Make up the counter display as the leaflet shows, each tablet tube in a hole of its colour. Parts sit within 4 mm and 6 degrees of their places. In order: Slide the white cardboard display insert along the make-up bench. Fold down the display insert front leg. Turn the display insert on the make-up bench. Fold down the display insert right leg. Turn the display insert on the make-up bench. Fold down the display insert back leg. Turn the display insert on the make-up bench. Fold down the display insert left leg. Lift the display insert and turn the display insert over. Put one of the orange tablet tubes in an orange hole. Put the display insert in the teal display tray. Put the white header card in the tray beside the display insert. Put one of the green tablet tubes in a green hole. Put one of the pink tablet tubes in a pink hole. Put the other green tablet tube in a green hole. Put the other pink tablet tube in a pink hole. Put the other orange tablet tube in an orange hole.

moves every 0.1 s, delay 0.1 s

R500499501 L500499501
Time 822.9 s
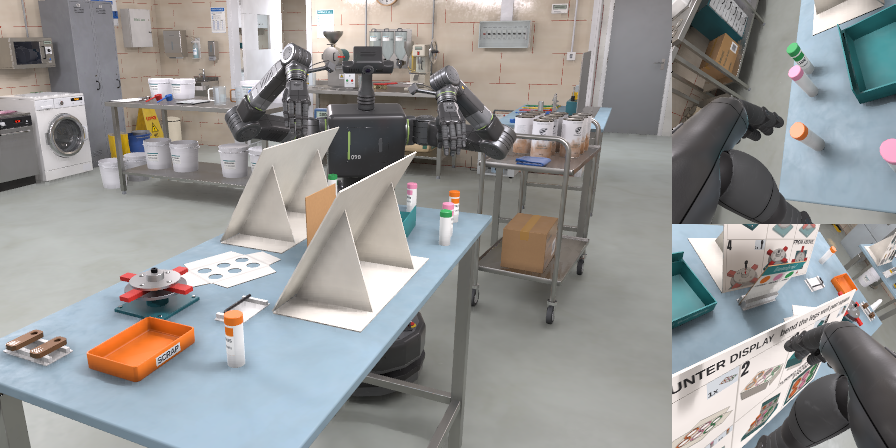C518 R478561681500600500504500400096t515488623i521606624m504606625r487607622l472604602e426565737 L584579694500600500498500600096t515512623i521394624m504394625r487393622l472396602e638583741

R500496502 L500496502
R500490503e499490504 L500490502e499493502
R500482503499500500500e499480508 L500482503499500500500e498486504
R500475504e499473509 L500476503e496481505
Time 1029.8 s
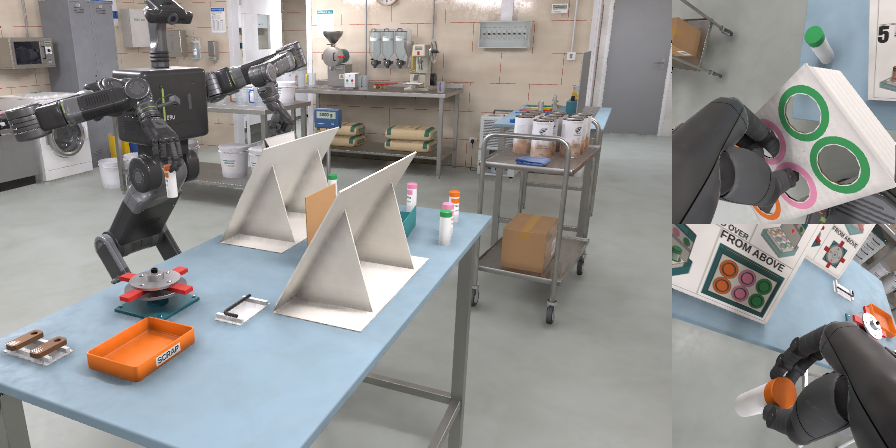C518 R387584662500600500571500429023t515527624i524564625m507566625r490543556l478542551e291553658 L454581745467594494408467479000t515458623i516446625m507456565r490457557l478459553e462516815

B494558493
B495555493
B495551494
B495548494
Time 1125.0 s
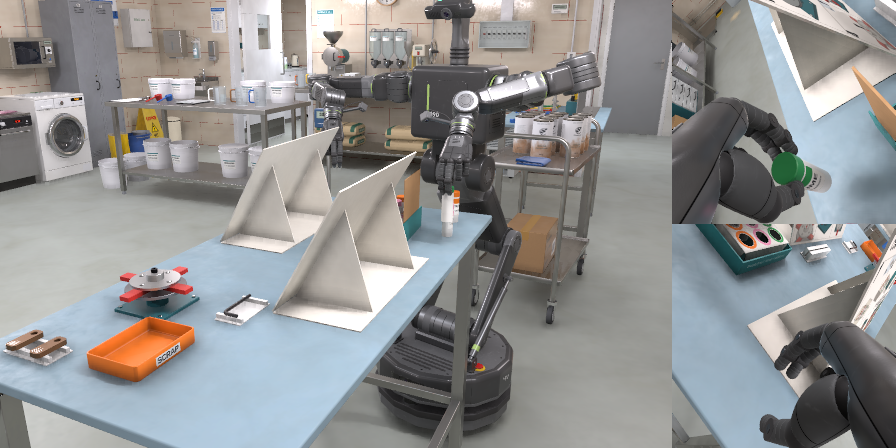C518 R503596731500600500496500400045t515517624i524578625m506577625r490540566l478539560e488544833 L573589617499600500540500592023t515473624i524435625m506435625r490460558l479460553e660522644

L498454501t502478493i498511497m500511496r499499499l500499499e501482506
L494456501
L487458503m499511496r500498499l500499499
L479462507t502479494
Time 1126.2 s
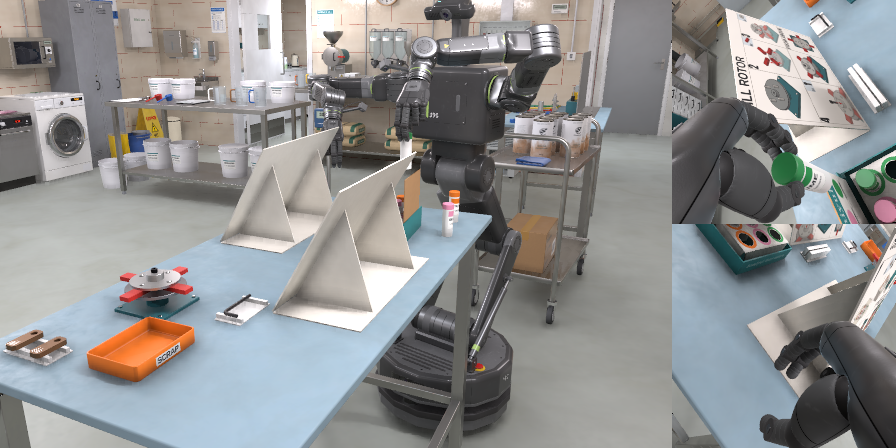C518 R503596731500600500496500400045t515517624i524578625m506577625r490540566l478539560e488544833 L544558627500600500540500592023t515473624i524435625m506435625r490457556l478458551e633506649

L467518511t503476492i498512496m499512495e465506507
L474528510t503475491
L483537508i498513496
L490542505
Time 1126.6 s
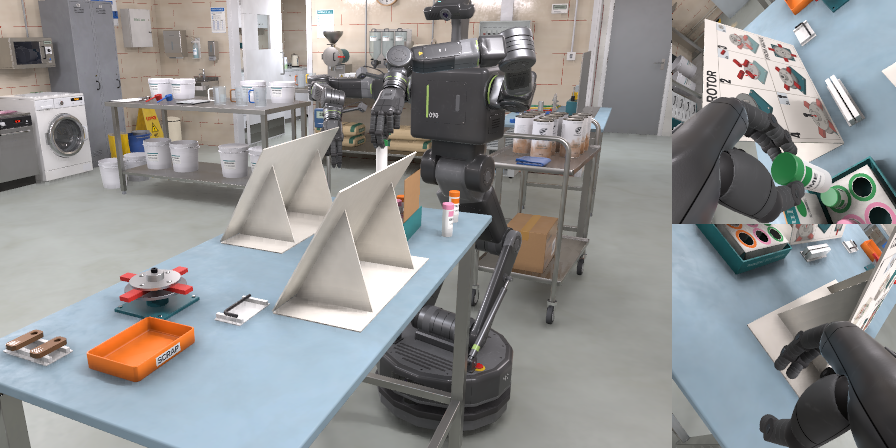C518 R503597731500600500496500400045t515517624i524578625m506577625r490540566l478539560e488545833 L530565632500600500540500592023t515473624i523435625m506435625r490457556l478458551e619509652

L496544502m500513495
L500544501e492518497
L502538501
L502529501t502477492m500512495
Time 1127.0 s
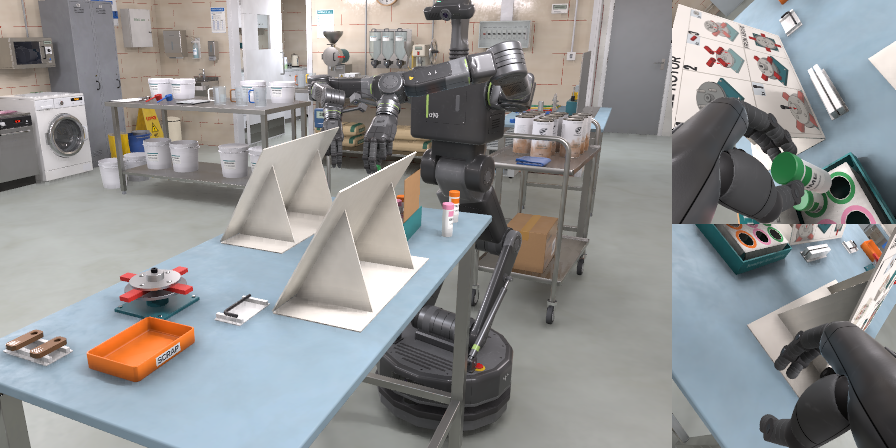C518 R503597731500600500496500400045t515517624i524578625m506577625r490540566l478539560e488545833 L526583633500600500540500592023t515473624i523435625m505435625r490457556l478458551e614517650

L501517500
L502508500
Lt502478493i499512496m500511496
hold
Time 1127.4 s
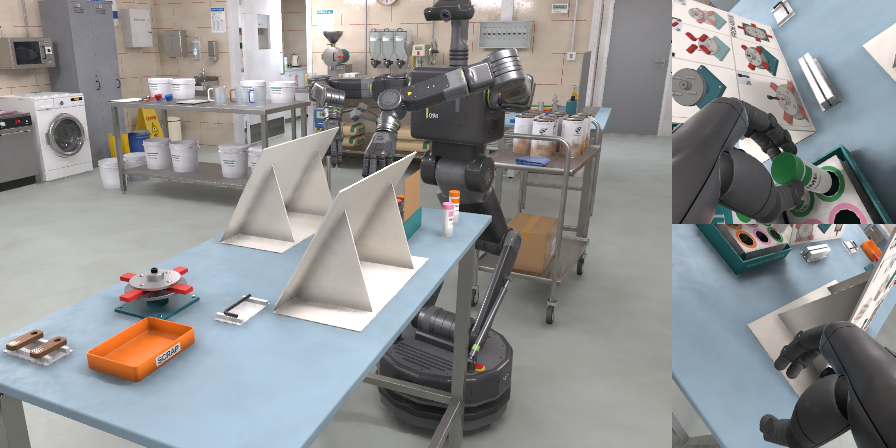C518 R503597731500600500496500400045t515517624i524578625m506577625r490540566l478539560e488545833 L526592634500600500540500592023t515473624i523435625m505435625r490457556l478458551e612521650

hold
Lt501479493
hold
hold
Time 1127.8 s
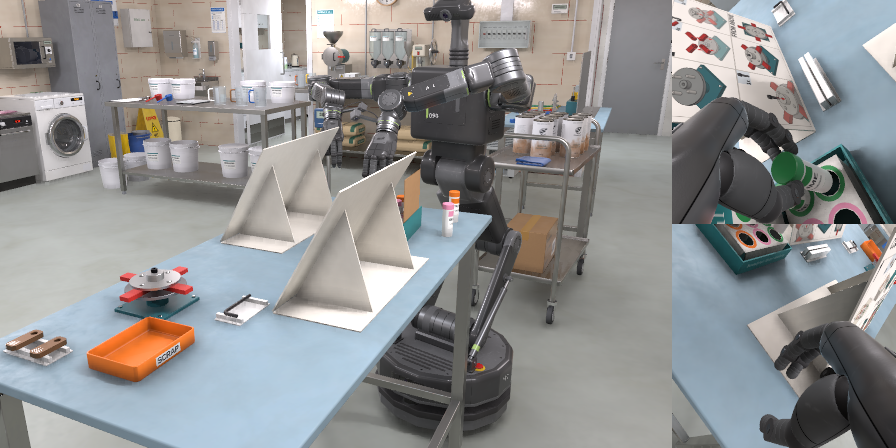C518 R503597731500600500496500400045t515517624i524578625m506577625r490540566l478539560e488545833 L527592634500600500540500592023t515473624i524436625m506435625r490457556l478458551e612521650

L502498499t502479494
hold
hold
hold
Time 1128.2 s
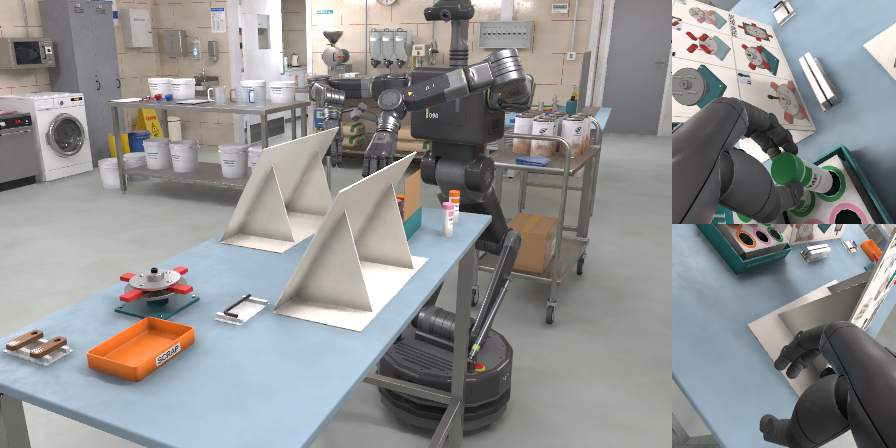C518 R503597731500600500496500400045t515517624i524578625m506577625r490540566l478539560e488545833 L527592633500600500540500592023t514473624i524436625m506435625r490457556l478458551e613521650

L501500501
L500502502
L500504503
L501504501
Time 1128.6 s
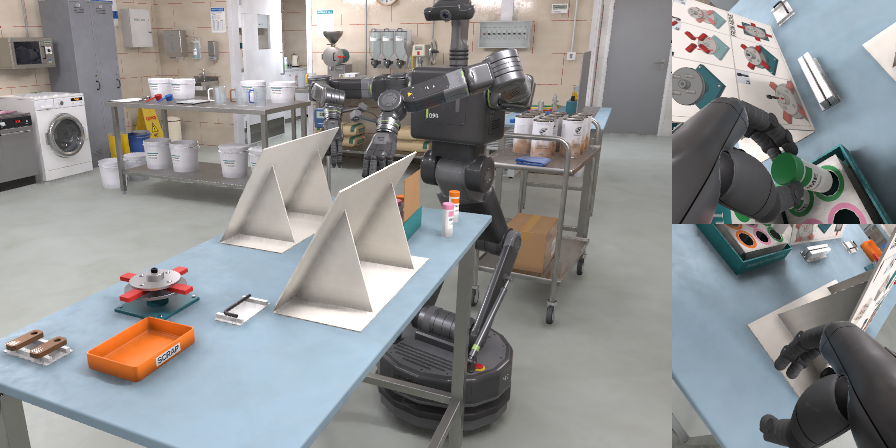C518 R503597731500600500496500400045t515517624i524578625m506577625r490540566l478539560e488545833 L526592634500600500540500592023t514473624i524436625m506435625r490457556l478458551e612521650

L501504500
L501503500
L501503500
L501502500
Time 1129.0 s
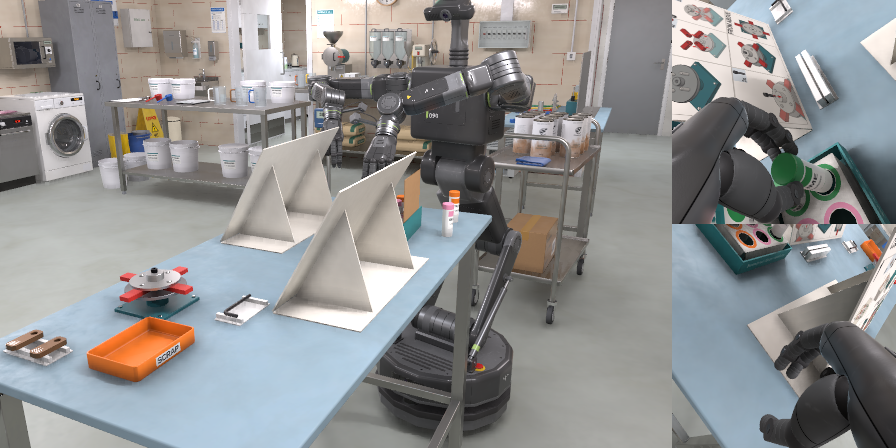C518 R503597731500600500496500400045t515517624i524578625m506577625r490540566l478539560e488545833 L526594634500600500540500592023t514473624i524436625m506435625r490457556l478458551e612522650

L502502501
L502501501
L502502500
L501503500
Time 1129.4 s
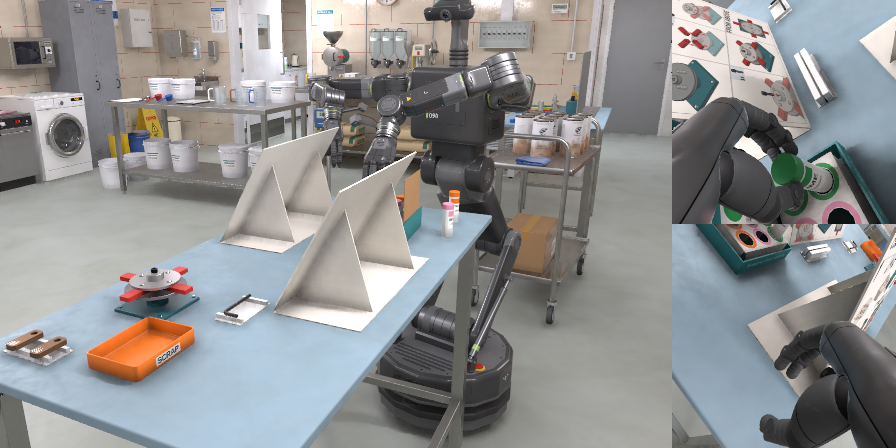C518 R503597731500600500496500400045t515517624i524578625m506577625r490540566l478539560e488545833 L526596634500600500540500592023t514473624i524436625m506435625r490457556l478458551e612523650

L501504500
L501504500t504479494i497511497m501510496
L502504500
L502505500
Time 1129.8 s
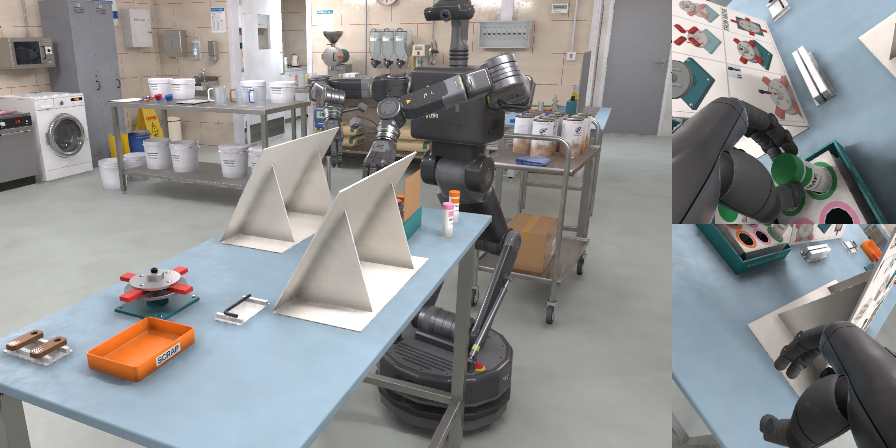C518 R503597731500600500496500400045t515517624i524578625m506577625r490540566l478539560e488545833 L526598634500600500540500592023t515473624i524436625m506435625r490457556l478458551e611524649

L502505500
L501505500
L501505500t502480494e497500501
L501505500i498511497m499509497
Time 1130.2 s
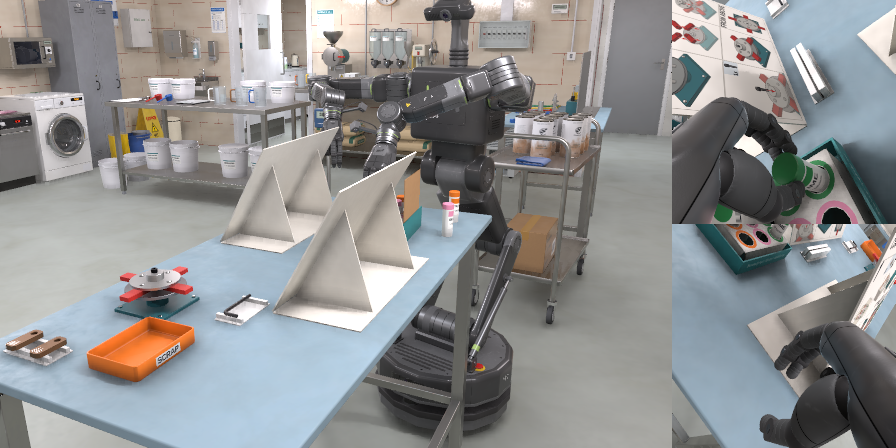C518 R503597731500600500496500400045t515517624i524578625m506577625r490540566l478539560e488545833 L526600634500600500540500592024t515474624i523435625m507435625r490457556l478458551e611526649

L501504500
L502506500t502479493i498511496m499510496
R502499500 L502505500
L501505500
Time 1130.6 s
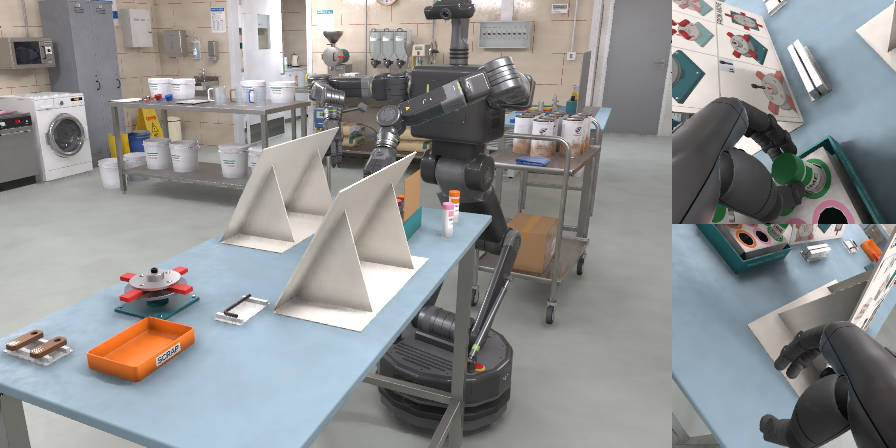C518 R503597731500600500496500400045t515517624i524578625m506577625r490540566l478539560e488544833 L526603634500600500540500592023t515473624i523435625m506435625r490457556l478458551e610526649

L501505500t502477493i499513496m500511496
L501504501t502475491i498514495m500512495
L502503501t502474491i498514495
L502502500t502475491
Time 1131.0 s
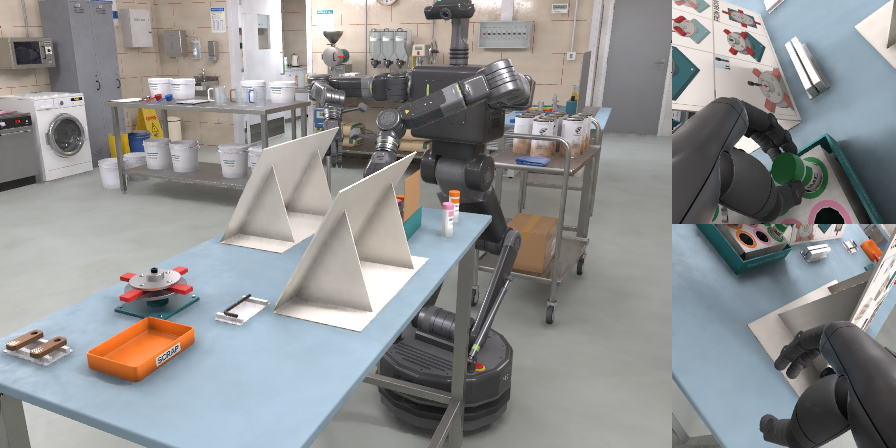C518 R503597731500600500496500400045t515517624i524578625m506577625r490540566l478539560e488544833 L526605634500600500540500592023t515473624i523435625m506435625r490457556l478458551e610528649

L502502500
L501501500
L501501500t502476492i498513496
L501501500
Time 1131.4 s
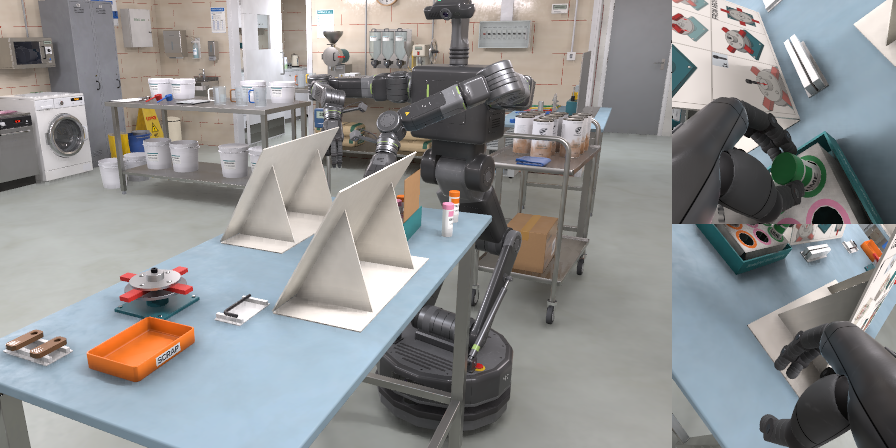C518 R503597731500600500496500400045t515517624i524578625m506577625r490540566l478539560e488544833 L526606634500600500540500592023t515473624i523435625m506435625r490457556l478458551e610528649

Lt501477493m500511496
L501500500
L501500500t501479493i499512496
Lm500510496
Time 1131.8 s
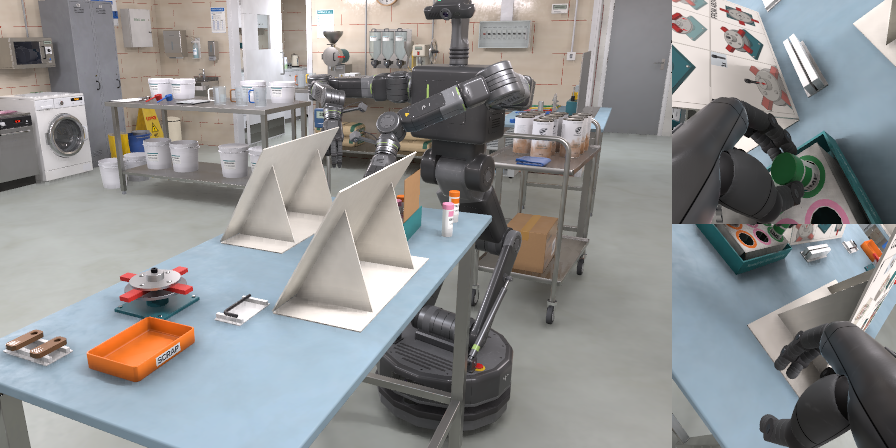C518 R503597731500600500496500400045t515517624i524578625m506577625r490540566l478539560e488544833 L526607634500600500540500592023t514473624i523436625m506435625r490457556l478458551e609529649

Lt502479494
Lt502478493m500511495
hold
Lt502479494i498511497m500510496
Lt501490498i499505499m500505499
Lt500501500i500499500m500500501
Lt500501500m500499500
Lt500502500i500498500m500498500
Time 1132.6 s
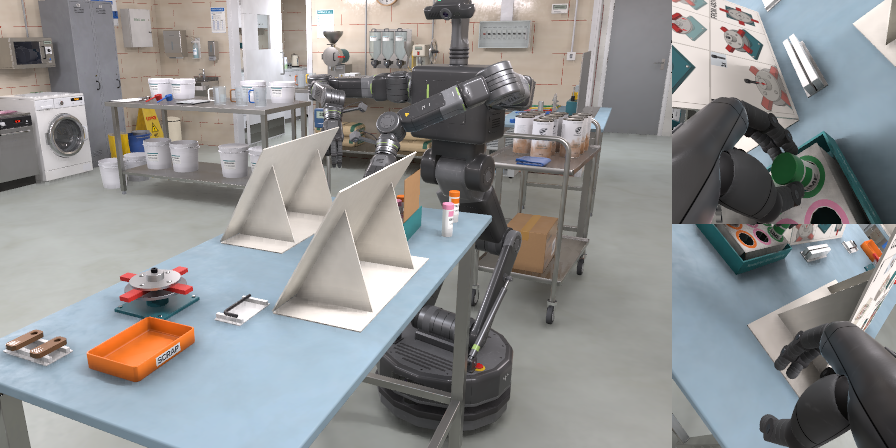C518 R503597731500600500496500400045t515517624i524578625m506577625r490540566l478539560e488544833 L526607634500600500540500592026t514475624i524435625m506434626r490457556l478458551e609529649

Lt500502500i500498500m500498500
Lt500503500i500496500m500496500
Lt500509500i500490500m500490500r500500503l500501504
Lt501507500r500501504l500501503
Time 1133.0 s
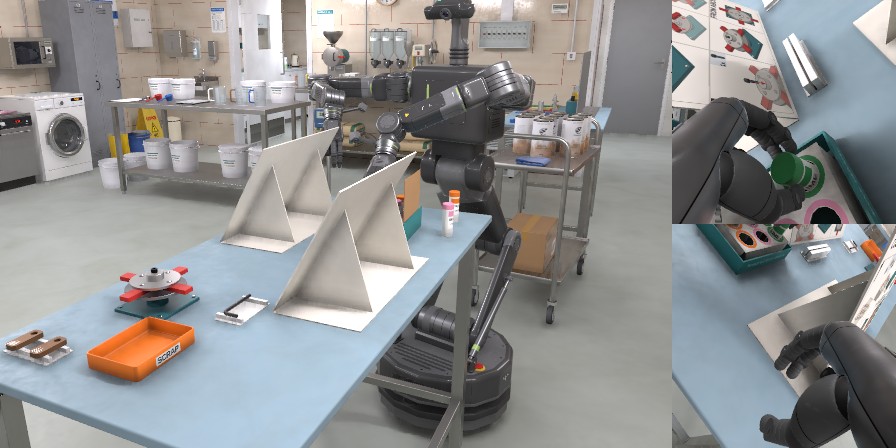C518 R503597731500600500496500400045t515517624i524578625m506577625r490540566l478539560e488544833 L526607634500600500540500592031t514477624i524431625m506431626r490457556l478458551e609529649

Lr500502507l501502506
Lr500501504l500501503
Li499499500r499500503l500500503
Lr500500502l500500502
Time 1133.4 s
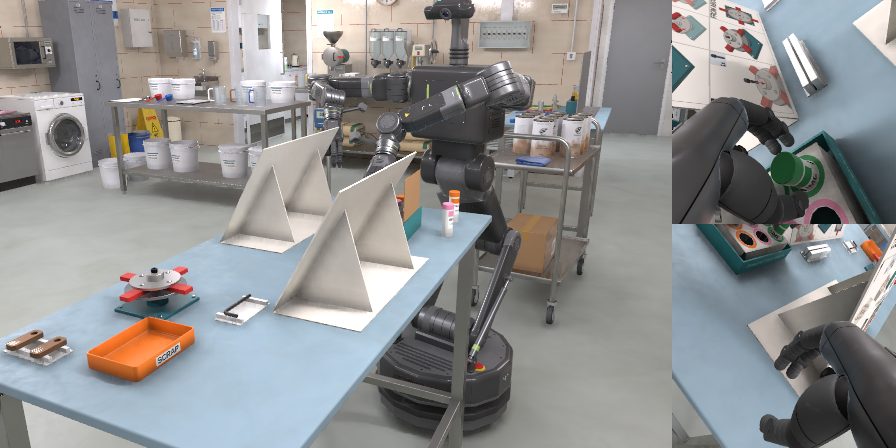C518 R503597731500600500496500400045t515517624i524578625m506577625r490540566l478539560e488544833 L526607634500600500540500592046t515484624i524423625m506422626r490459562l478460556e609529649

L502496500r500500502
L502491501r500500502
L502484501r500500502l500500501
L501479501r500501501
L501479500r500501501e502487502
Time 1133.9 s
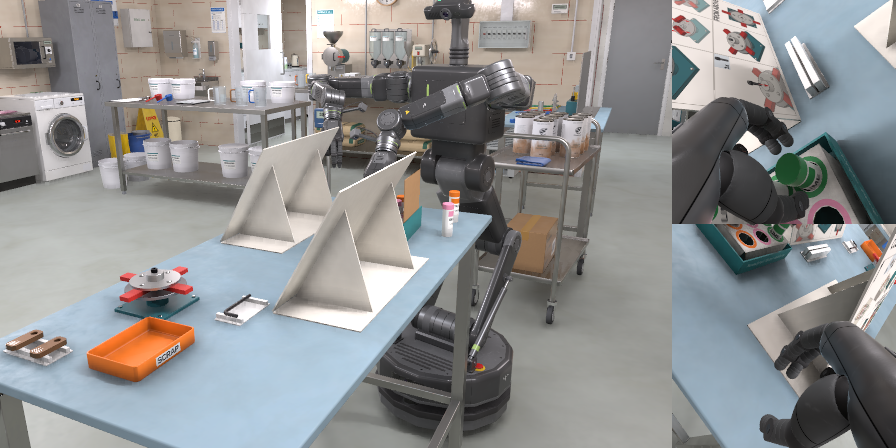C518 R503597731500600500496500400045t515517624i524578625m506577625r490540566l478539560e488544833 L526604634500600500540500592046t515484624i523423625m506422626r490459565l478460558e610528649

L501483500l501501501
L501490500
hold
L502498499
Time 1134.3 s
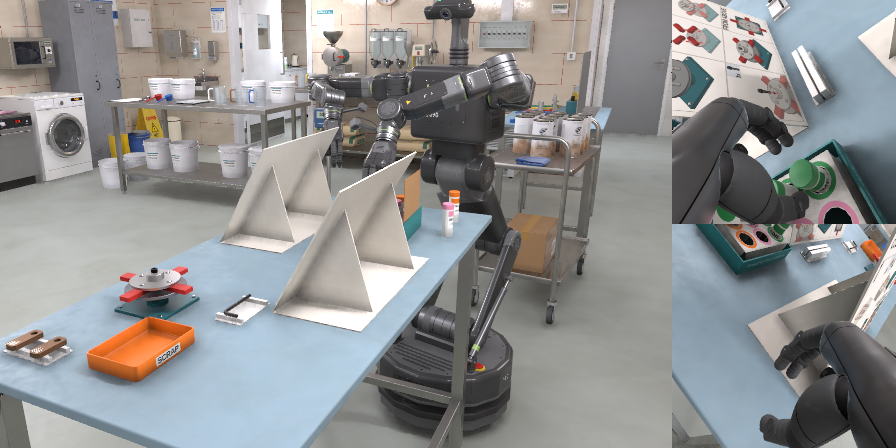C518 R503597731500600500496500400045t515517624i524578625m506577625r490540566l478539560e488544833 L526598634500600500540500592046t515484624i523423625m506422626r490460566l479461559e611524650

hold
hold
L501491501
L502482502
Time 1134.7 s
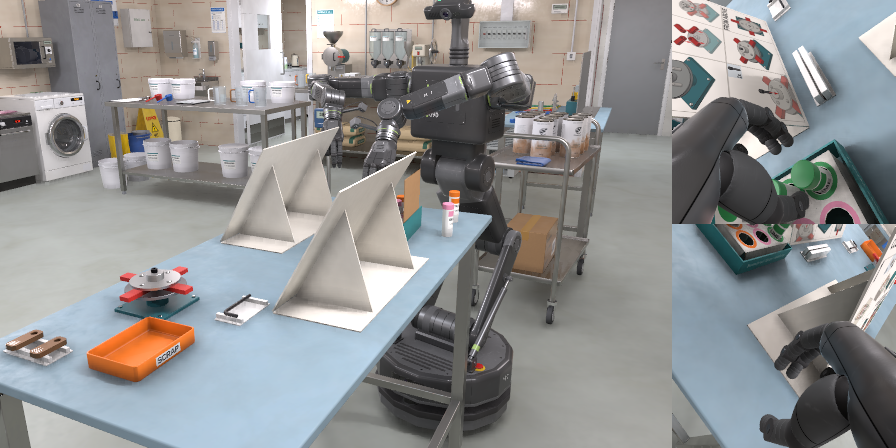C518 R503597731500600500496500400045t515517624i524578625m506577625r490540566l478539560e488544833 L526598634500600500540500592046t515484624i523423625m506422626r490460566l479461560e611524650

L504470503
L508464504
L516462503e518478500
L524466502
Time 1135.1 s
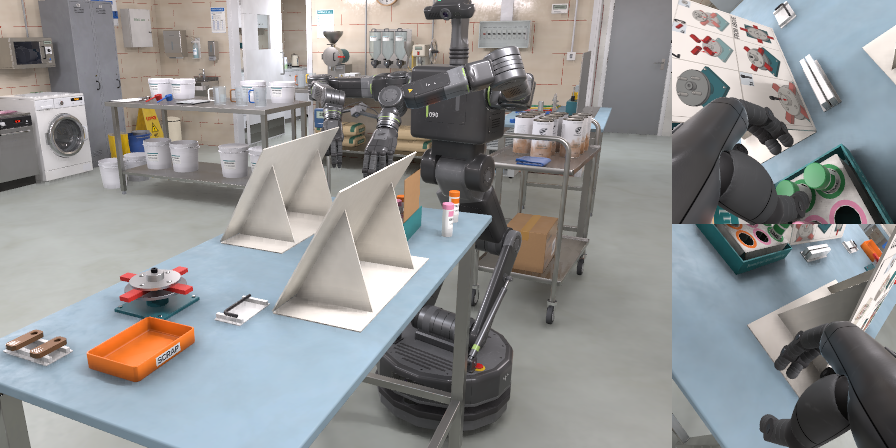C518 R503597731500600500496500400045t515517624i524578625m506577625r490540566l478539560e488544833 L527588635500600500540500592046t515484624i523423625m506422626r490460566l479461560e614519650

L532474500
L537481500
L541489499e538491495
L543495499
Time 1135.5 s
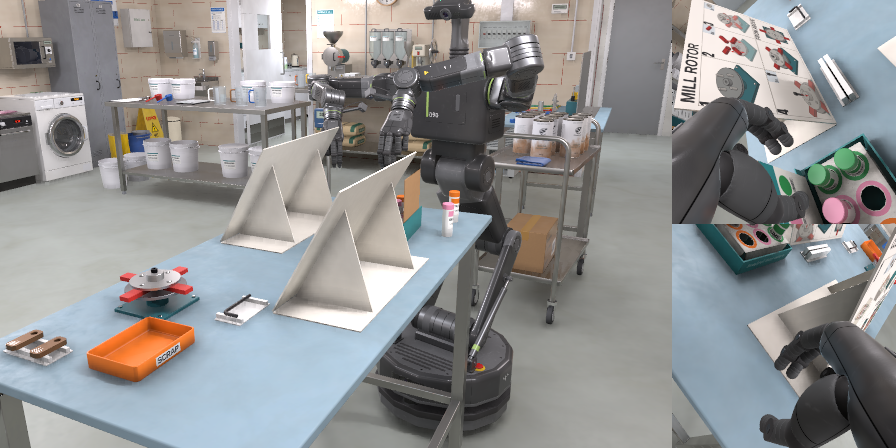C518 R503597731500600500496500400045t515517624i524578625m506577625r490540566l478539560e488544833 L539577635499600500540500592046t515484624i523423625m506422626r490460566l479461560e626512648

L543499500
L542500500
L542502500
L542503500e540503500
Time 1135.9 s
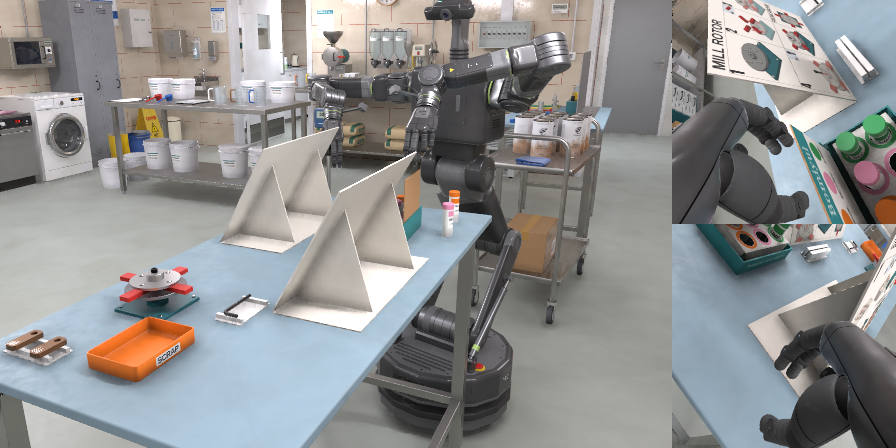C518 R503597731500600500496500400045t515517624i524578625m506577625r490540566l478539560e488545833 L555576635499600500540500592046t515484624i523423625m506422626r490460566l479461560e642511646

L539510501
L535517500
L530527500
L523533500
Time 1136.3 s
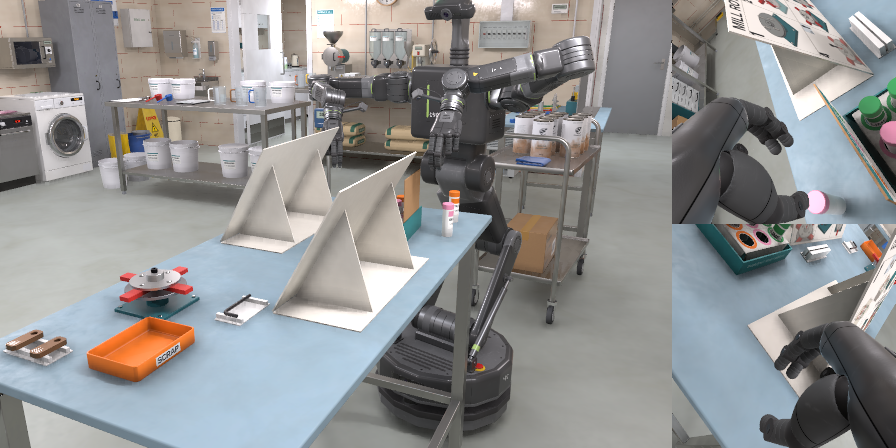C518 R504597731500600500496500400045t515517624i524578625m506577625r490540566l478539560e488544833 L571580635499600500540500592046t515484624i523423625m506422626r490460566l479461560e657514646

L514537501e506516496
L507538501e499519495
L502532501e497522494
L501525500
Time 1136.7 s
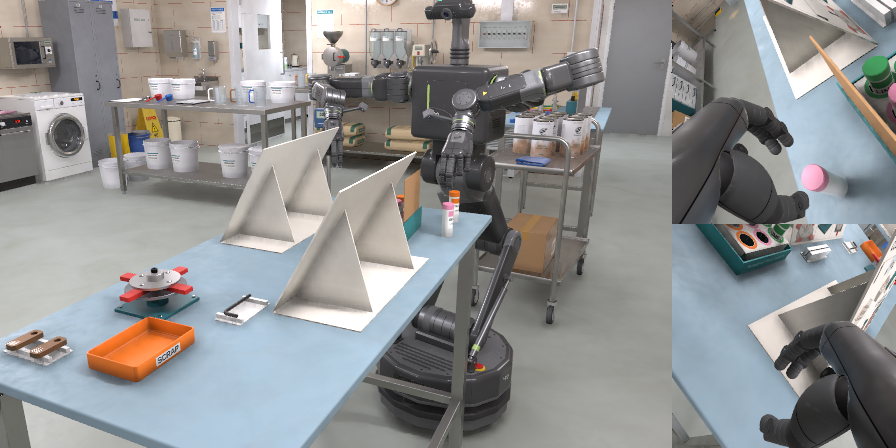C518 R504596731500600500496500400045t515517624i524578625m506577625r490540566l478539560e488544833 L577594635499600500540500592046t515484624i523423625m506422626r490460566l479461560e661522644

L500512499
L500505500
L500500501
hold
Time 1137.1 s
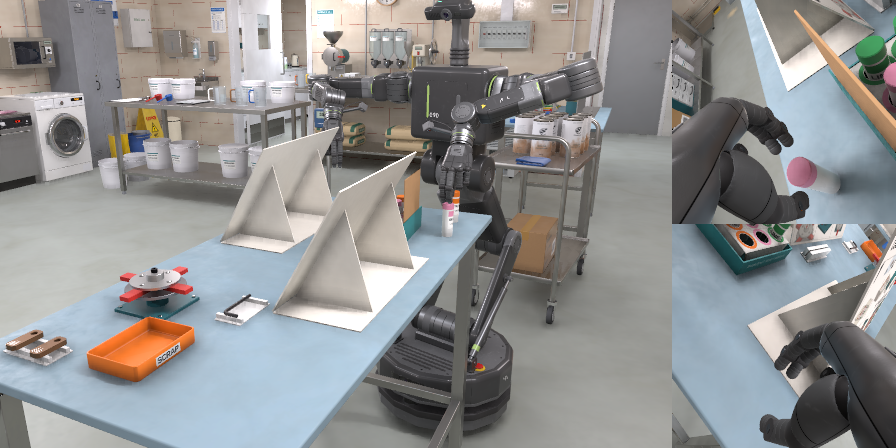C518 R504597731500600500496500400045t515517624i524578625m506577625r490540566l478539560e488545833 L577601635500600500540500592046t515484624i523423625m506422626r490460566l479461560e660527643

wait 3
L500499500
hold
hold
L500502500t500499500m500501499
L500504500t501491500i500504500m500505499r500500499l500500499
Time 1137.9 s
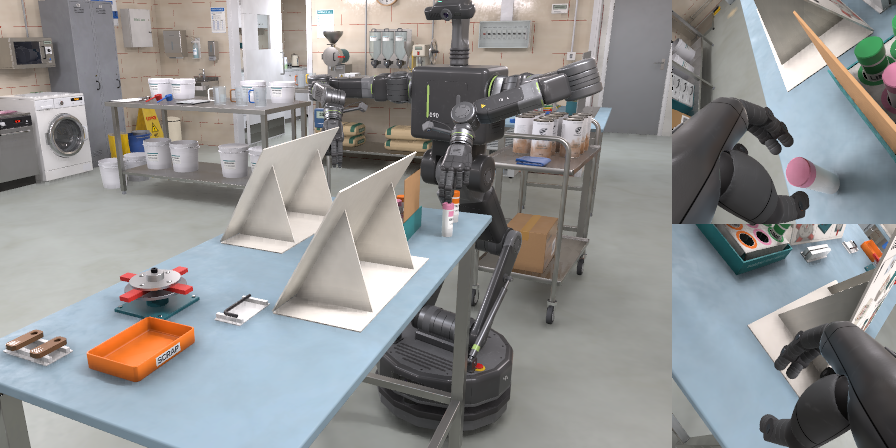C518 R504597731500600500496500400045t515517624i524578625m506577625r490540566l478539560e488545833 L577601635500600500540500592046t515484624i523423625m506422626r490460566l479461560e660527643

L500507500t500498500i500502500m500503499r500500501l500499500
L500509500t500493500i500503500m500503500r500500499
L500510500t499502500i501500500m500500501r500500501l500500501
L500509500
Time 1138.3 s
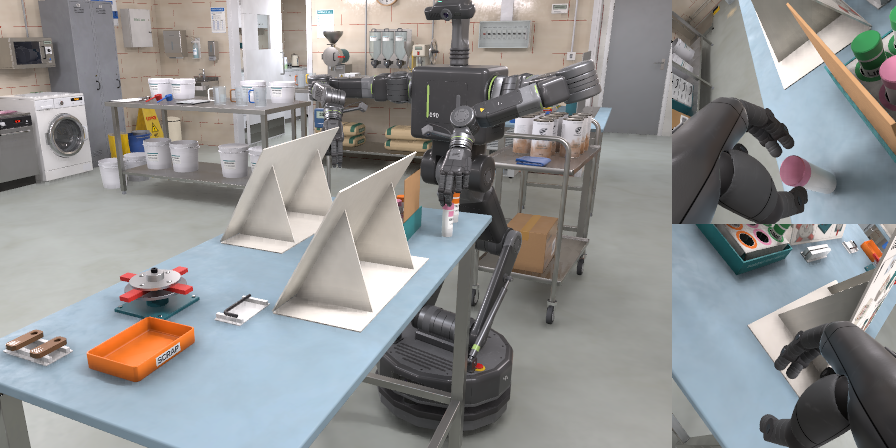C518 R504597731500600500496500400045t515517624i524578625m506577625r490540566l478539560e488545833 L577604635500600500540500592038t515478624i523426625m506426625r490460566l479460559e659528642

L500507499t500503500
L501506500
Li499500500
hold
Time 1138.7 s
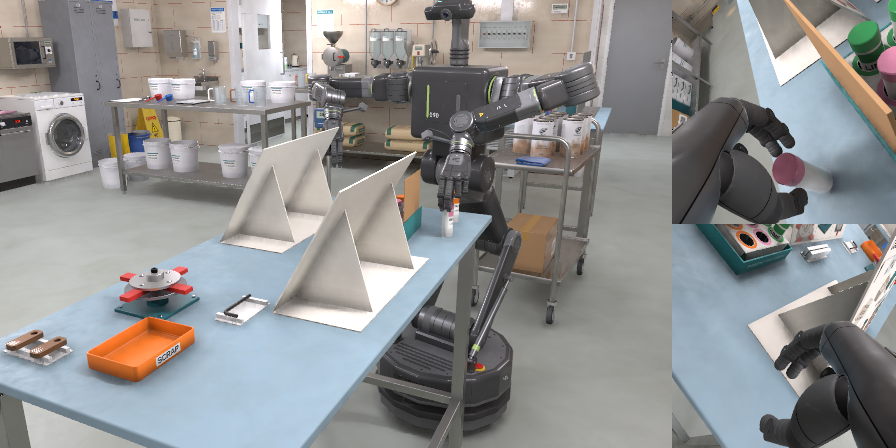C518 R504597731500600500496500400045t515517624i524578625m506577625r490540566l478539560e488545833 L577607635500600500540500592040t515481624i524426625m506426626r490460566l479461560e658530642

L500499500
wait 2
L501499501t500495500i500505500m500507499
Lt500489500i500510500m500511499
L501499501t500495500i500501500m500503499r500500499l500500499
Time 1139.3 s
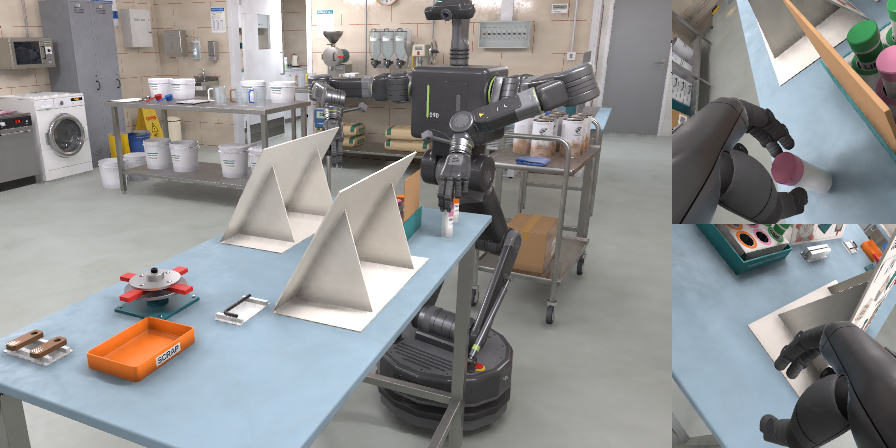C518 R504597731500600500496500400045t515517624i524578625m506577625r490540566l478539560e488545833 L577607635500600500540500592035t515479624i523428625m506429625r490460566l479461560e658530642

Lt501484496i499507498m500507497r500500497l500500498
Lt503472490i499512496m500513494l501500497
Lt504465485i498518494m499519492r500500497
Lt503471488i499515496m499517493r500500497l501499497
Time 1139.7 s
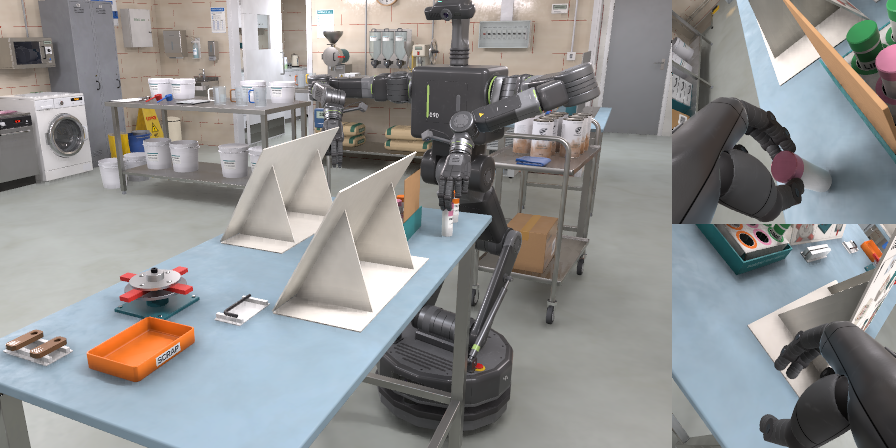C518 R504597731500600500496500400045t515517624i524578625m506577625r490540566l478539560e488545833 L577607635500600500540500592023t516471623i523433624m506432624r490460564l479461558e658530642

Lt501478492i498511497m500514495r500500497
Lr500500497l500500498
L500495500r500500497l500500498
L500486500l500500498
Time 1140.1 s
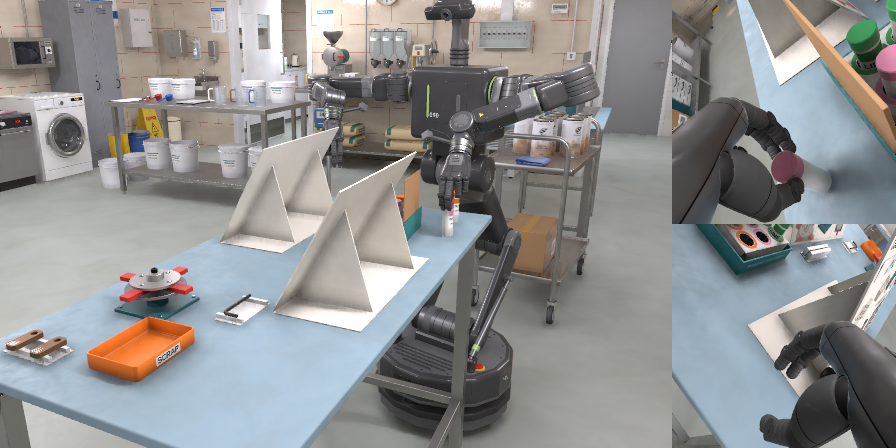C518 R504597731500600500496500400045t515517624i524578625m506577625r490540566l478539560e488545833 L577607635500600500540500592023t516471623i523433624m506433625r490460561l479460555e658530642

L500474500i499511497r500499497l500499498
L501464501e508483505
L501458501
L501456501t501478493r499499499l500499498
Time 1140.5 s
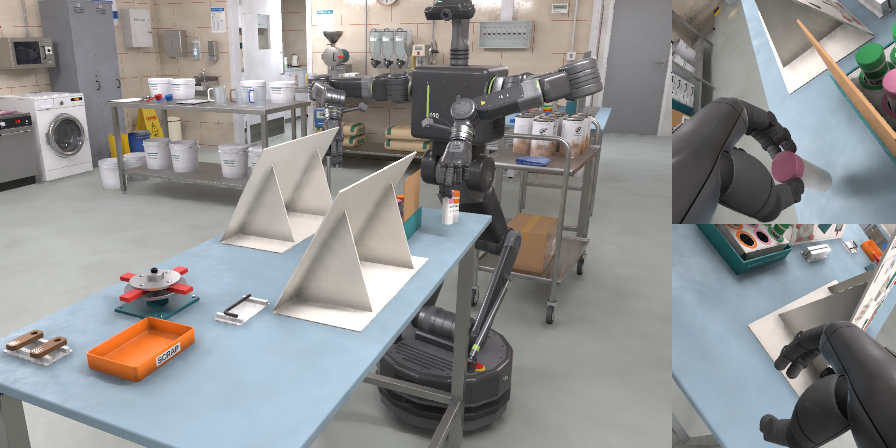C518 R504597731500600500496500400045t515517624i524578625m506577625r490540566l478539560e488545833 L577596635499600500540500592023t516471623i524433624m507433625r490459558l479460553e661526643

L500455500
L500455500e506481507
L498455500m499513495r500499499
L494456501
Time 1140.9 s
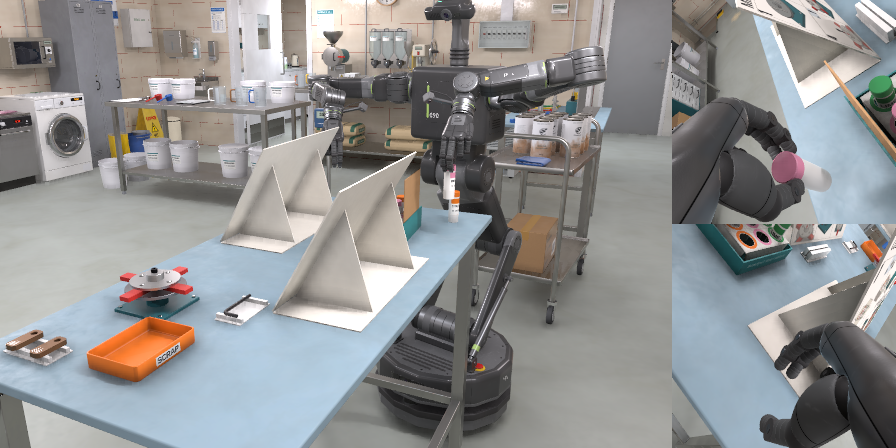C518 R504597731500600500496500400045t515517624i524578625m506577625r490540566l478539560e488545833 L577578636499600500540500592023t516472624i524434624m507433624r490458557l478459551e664519645

L488458502t501478493i499509498m499512496r500499499
L481460503e483478504
L474467504t501479493
L466478506t501480493r500499500
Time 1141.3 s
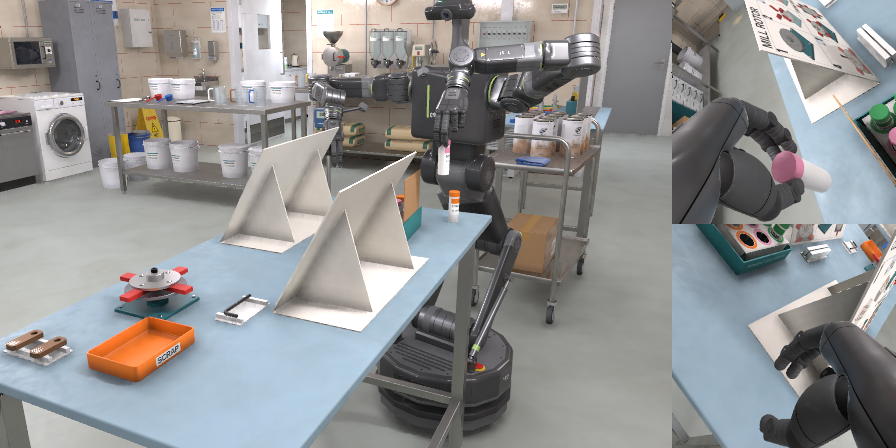C518 R504596731500600500496500400045t515517624i524578625m506577625r490540566l478539560e488545833 L571562636499600500540500592023t516471624i524434625m506433625r490458556l478459551e661512647

L461489508t501481494
L458496509
L458498509e457491505
L458499510
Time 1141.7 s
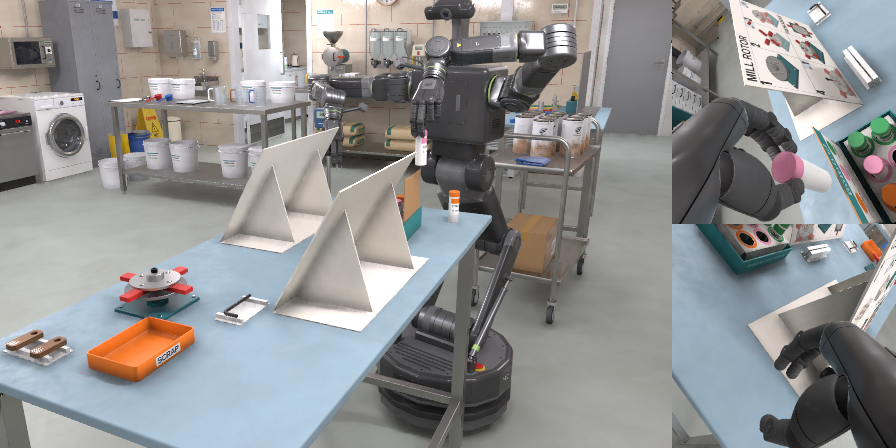C518 R503597731500600500496500400045t515517624i524578625m506577625r490540566l478539560e488544833 L555558640500600500540500592023t516471624i524434625m506433625r490457556l478459551e645506648

L459503510
L461510510t501481494i498508498m500511496
L466519509
L472528509t500482494e468510504
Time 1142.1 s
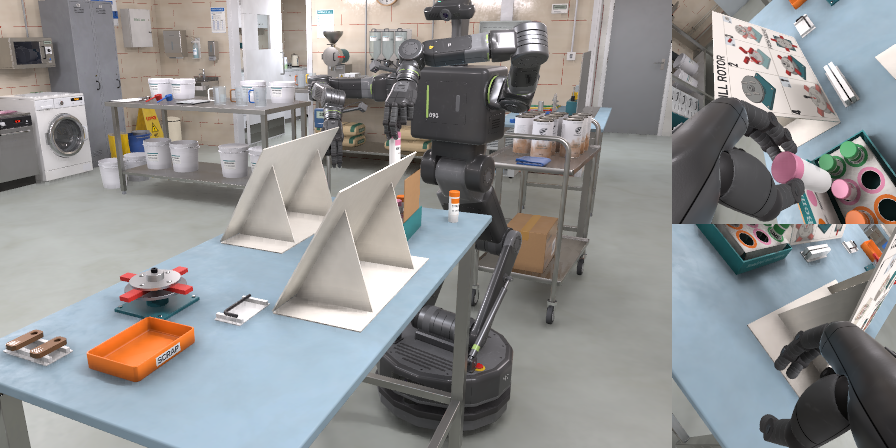C518 R503597731500600500496500400045t515517624i524578625m506577625r490540566l478539560e488545833 L539561644500600500540500592023t516472624i524434625m506433625r490457556l478459551e628505651

L481535506
L489539504t501480493i499509497
L496541502t501476492i498511497m500513495
L500543501t501481494i499509498m500511496e491518496
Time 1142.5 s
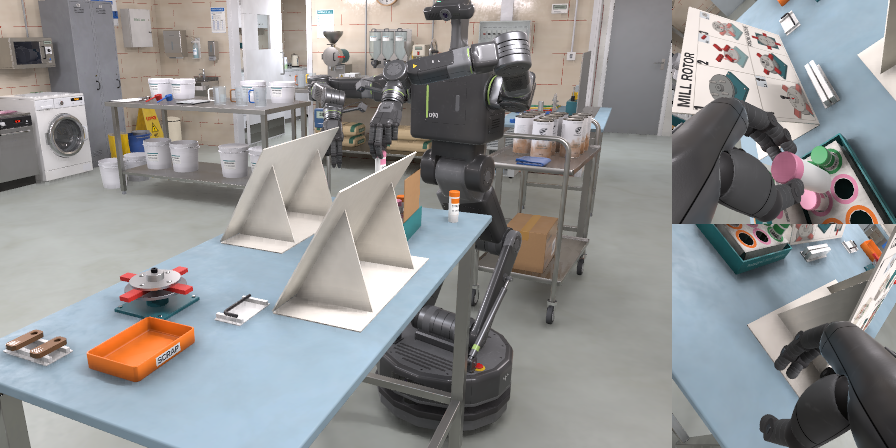C518 R503597731500600500496500400045t515517624i524578625m506577625r490540566l478539560e488545833 L531575646500600500540500592023t515472624i524434625m506433625r490457556l478459551e617511651

L502539500t501480494
L502530501i499509497
L501519501t501481494
L501508500
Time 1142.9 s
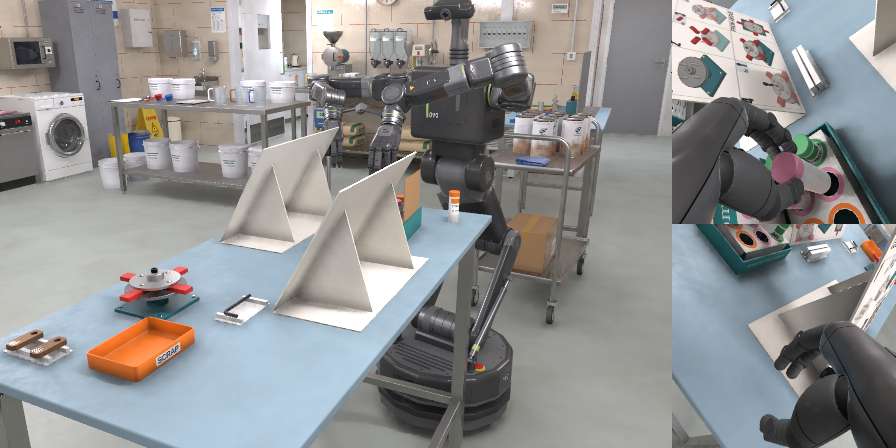C518 R503597731500600500496500400045t515517624i524578625m506577625r490540566l478539560e488544833 L531590647500600500540500592023t515472624i524434625m506433625r490457556l478459551e614518650

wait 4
L502498500
hold
hold
hold
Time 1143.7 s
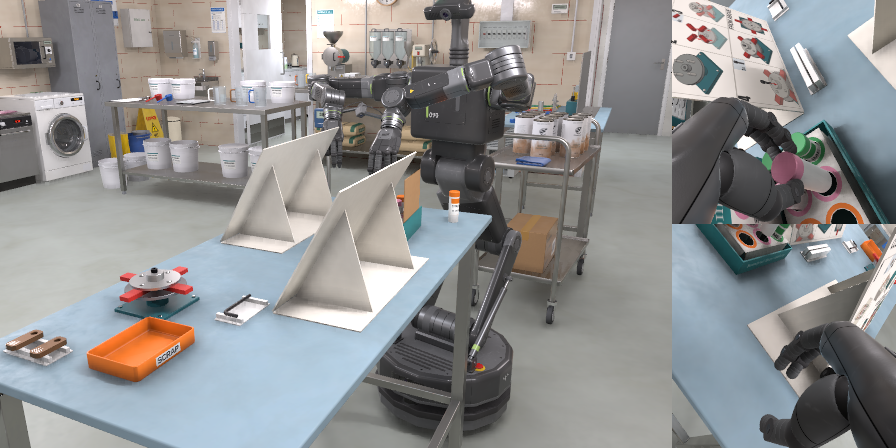C518 R503597731500600500496500400045t515517624i524578625m506577625r490540566l478539560e488544833 L531591646500600500540500592023t515472624i524434625m506433625r490457556l478459551e614519650

L502500500
L503502500
L503505500
L503505500
L502504500
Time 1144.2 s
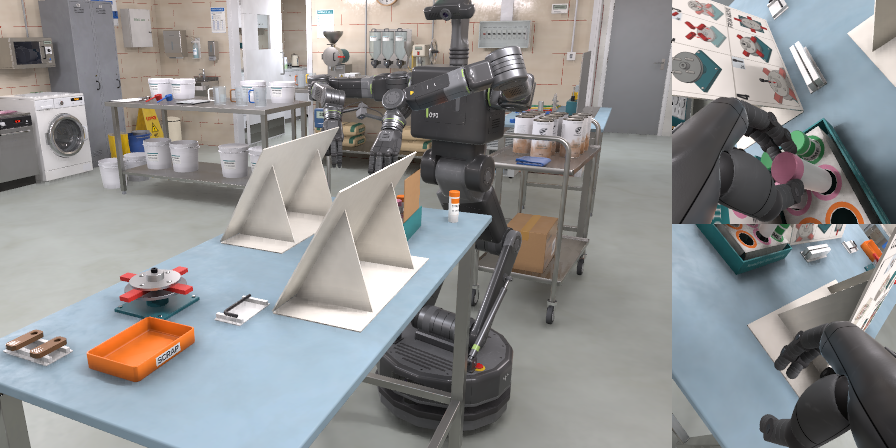C518 R503597731500600500496500400045t515517624i524578625m506577625r490540566l478539560e488544833 L531593646500600500540500592023t515472624i524434625m506433625r490457556l478459551e614520649

L502503500
L502502500
L501502500
L501502500
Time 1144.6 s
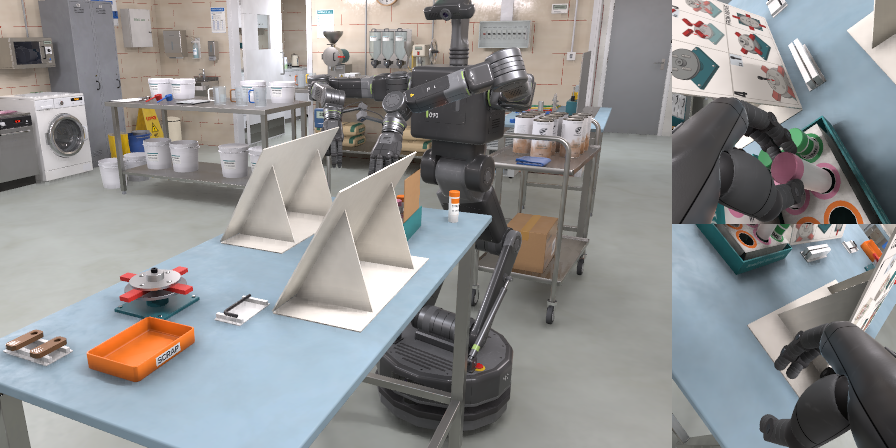C518 R503597731500600500496500400045t515517624i524578625m506577625r490540566l478539560e488544833 L532594646500600500540500592023t515472624i524434625m506433625r490457556l478459551e614521649

L501502500
L502502500
L502503500
L502503500
